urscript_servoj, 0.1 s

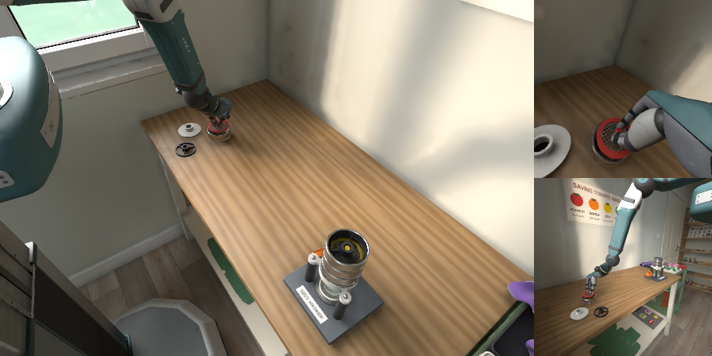R joints -42 90 73 -24 29, 497 440 66, -10 31 -95, 94 33 1, 1, tips 15 36 125, 16 58 125, 7 45 65. Torso joints 938. Camera 259 -436 718, 30 62 -72, 90 -43 0
servoj([-0.7404, 1.5678, 1.2695, -0.4151, 0.5148])
rq_move(253)
set_thumb([0.015, 0.036, 0.125])
set_index([0.016, 0.058, 0.125])
set_middle([0.007, 0.045, 0.065])
set_torso([0.938])

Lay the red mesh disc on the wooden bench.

servoj([-0.7290, 1.5178, 1.3927, -0.4823, 0.5193])
rq_move(255)
set_thumb([0.015, 0.043, 0.123])
set_index([0.017, 0.051, 0.123])
